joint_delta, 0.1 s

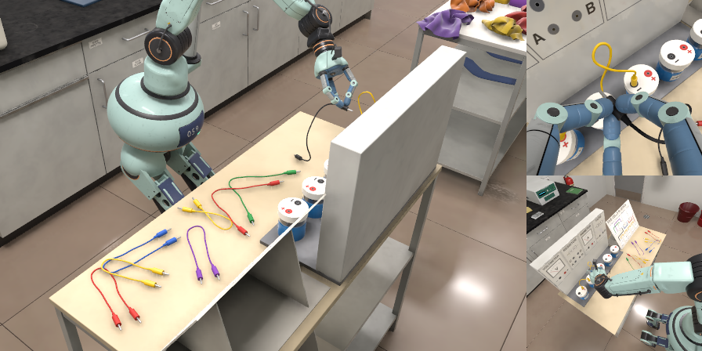R joints -10 13 107 -76 38 -125, 580 -41 228, 60 -48 -64, -80 -37 -48, 7, tips 0 -10 143, 12 4 144, -12 4 144. Torso joints 205. Base. Camera 1004 -1303 984, -37 70 -61, 88 48 2

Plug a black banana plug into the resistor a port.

R480549458423557519493t500500500i493499497m507499498 B500500500
